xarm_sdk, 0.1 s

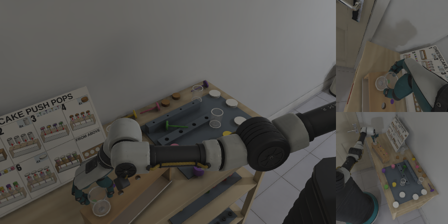R 704 -15 176, -2 -4 -100, 94 33 -3, 44, tips 16 13 124, 24 73 125, 6 72 125, -10 43 56, -22 42 51. Base. Camera 468 343 803, 9 -76 -65, -99 -12 1
arm.set_servo_cartesian([703.9, -14.9, 175.7, -178.1, 1.6, 109.2])
arm.set_gripper_position(393)
arm.move_thumb(15.5, 13.1, 124.5)
arm.move_index(24.1, 72.8, 125.2)
arm.move_middle(6.5, 72.0, 125.3)
arm.move_ring(-9.9, 43.3, 55.5)
arm.move_little(-21.9, 42.1, 50.7)
base.move(0.0, 0.0, 0.0)

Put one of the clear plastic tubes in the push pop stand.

arm.set_servo_cartesian([704.2, -15.2, 170.8, -178.2, 1.6, 109.1])
arm.set_gripper_position(261)
arm.move_thumb(16.1, 23.9, 123.6)
arm.move_index(23.6, 67.6, 124.3)
arm.move_middle(6.2, 65.8, 123.4)
arm.move_ring(-10.0, 43.5, 55.4)
arm.move_little(-21.2, 41.2, 51.4)
